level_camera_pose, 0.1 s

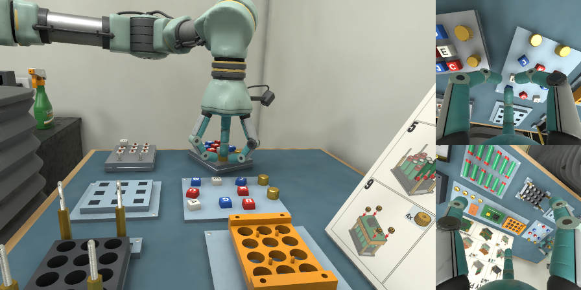R -56 -50 129, 0 100 0, -15 0 99, 142, tips 0 -82 147, 71 41 147, -71 41 147. L 17 178 507, -1 100 0, 84 1 -54, 25, tips 0 20 133, 18 -10 133, -18 -10 133. Camera 1025, 1 28 96, 100 -4 0
R486487282500600500485500599142t500500500i500500500m500500500 L504545377499600500584501446025t500500500i500500500m500500500

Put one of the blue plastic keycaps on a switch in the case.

L512549373500600500591500458025t500499500
